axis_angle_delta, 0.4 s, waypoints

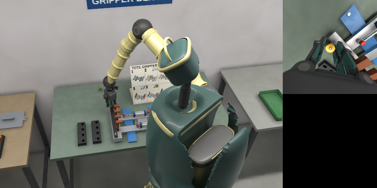R 730 -104 93, 1 -1 -100, -100 8 -1, 33. Base. Camera -454 759 1568, 52 -51 -68, -69 -72 2

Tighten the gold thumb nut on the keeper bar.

position: 0.0 -0.1 -0.1; rotation: 0.00 0.01 1.00 50.6
base: 0.0 0.0 0.0
